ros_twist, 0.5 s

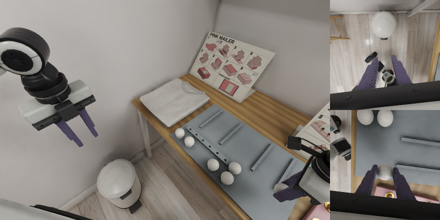R 351 -312 93, 0 0 -100, 79 -62 0, 42. L 319 303 224, 0 0 -100, 86 -51 0, 36. Base. Camera 148 19 587, 67 16 -73, 23 -97 0

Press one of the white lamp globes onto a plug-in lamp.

right_twist: {linear: {x: -0.057, y: -0.185, z: 0.030}, angular: {x: 0.00, y: 0.00, z: 0.00}}
right_gripper: {position: 0.032}
left_twist: {linear: {x: 0.000, y: 0.000, z: 0.000}, angular: {x: 0.00, y: 0.00, z: 0.00}}
left_gripper: {position: 0.036}
cmd_vel: {linear: {x: 0.000, y: 0.000}, angular: {z: 0.000}}
